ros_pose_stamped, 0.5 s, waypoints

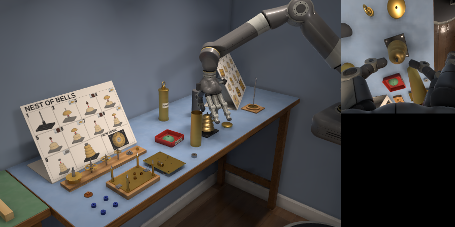R 578 315 106, 0 0 -100, -98 22 0, 53, tips 0 -40 162, 30 123 158, 0 37 164, -30 120 161. Camera -373 1380 701, 69 -61 -39, -66 -75 0
pose: {position: {x: 0.5784, y: 0.3147, z: 0.1060}, orientation: {x: 0.624, y: -0.781, z: 0.000, w: 0.000}}
gripper: {position: 0.0533}
thumb: {thumb_x: 0.0000, thumb_y: -0.0395, thumb_z: 0.1619}
index: {index_x: 0.0303, index_y: 0.1234, index_z: 0.1581}
middle: {middle_x: 0.0000, middle_y: 0.0371, middle_z: 0.1636}
ring: {ring_x: -0.0303, ring_y: 0.1201, ring_z: 0.1611}

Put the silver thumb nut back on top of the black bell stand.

pose: {position: {x: 0.5433, y: 0.3739, z: 0.1744}, orientation: {x: 0.624, y: -0.782, z: 0.000, w: 0.001}}
gripper: {position: 0.0407}
thumb: {thumb_x: 0.0000, thumb_y: -0.0350, thumb_z: 0.1584}
index: {index_x: 0.0303, index_y: 0.1244, index_z: 0.1570}
middle: {middle_x: 0.0000, middle_y: 0.0288, middle_z: 0.1601}
ring: {ring_x: -0.0303, ring_y: 0.1239, ring_z: 0.1575}
